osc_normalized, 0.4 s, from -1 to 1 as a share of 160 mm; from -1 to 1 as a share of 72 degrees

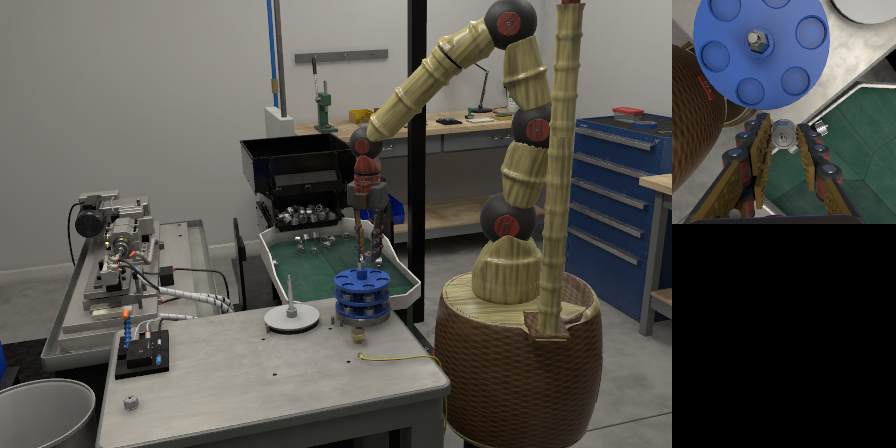R 363 -73 137, 1 -1 -100, 94 -33 1, 26. Base. Camera 275 1406 690, 11 -95 -31, -99 -10 -4

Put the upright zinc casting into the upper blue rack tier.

[-0.101, 0.286, -0.015, -0.003, 0.001, 0.104, 1.00, 0.000, 0.000, 0.000]
